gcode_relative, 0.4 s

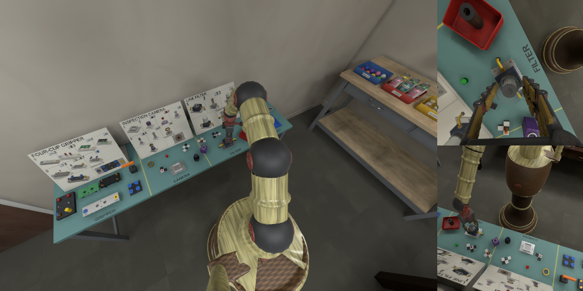R 668 -142 84, 1 -1 -100, -94 34 -1, 61. Camera 47 165 1062, 50 -19 -84, -35 -94 0

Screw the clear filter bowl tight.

G91 G1 X0.2 Y-0.2 Z-0.1 A-0.6 B0.2 C46.3 S57.7
